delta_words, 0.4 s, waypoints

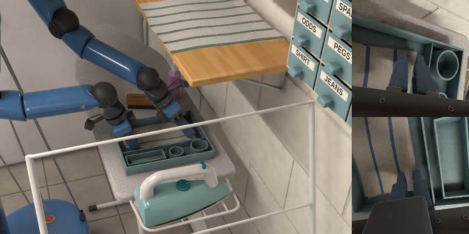R -116 975 1187, 32 93 19, 30 10 -95, 14. L 58 976 1249, 58 80 -13, 28 -35 -89, 14. Base. Camera 1890, 1 59 81, 100 -2 0

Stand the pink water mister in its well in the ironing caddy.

R right 1 up 15 away 1 L left 1 up 21 away 5 tipleft 1 B500500500
